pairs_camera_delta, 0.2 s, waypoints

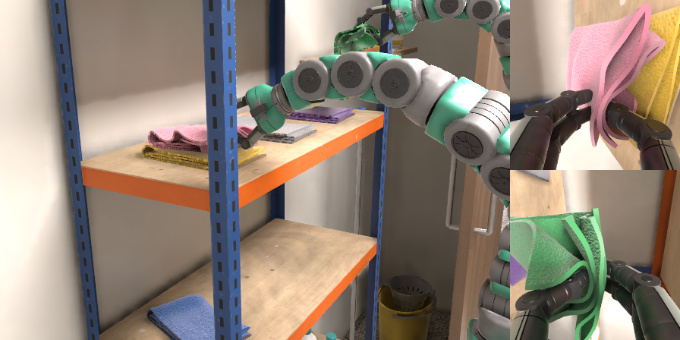R 291 -381 1467, -81 17 56, -28 -95 -11, 4, tips 0 -13 144, 12 8 148, -12 9 148. L -63 -79 1094, -75 34 57, 42 91 1, 3, tips 0 13 145, 12 -10 146, -12 -6 147. Camera 1671, -1 -96 -28

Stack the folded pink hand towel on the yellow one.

R: position x=+0 y=+0 z=+0 rotation rx=+0.1 ry=+0.0 rz=+0.0 grip=-4 thumb thumb_x=+0 thumb_y=+29 thumb_z=-17 index index_x=+0 index_y=-27 index_z=-16 middle middle_x=+0 middle_y=-29 middle_z=-16 | L: position x=+0 y=+0 z=+0 rotation rx=+0.0 ry=+0.0 rz=-0.1 grip=-3 thumb thumb_x=+0 thumb_y=-31 thumb_z=-19 index index_x=+0 index_y=+25 index_z=-13 middle middle_x=+0 middle_y=+26 middle_z=-16
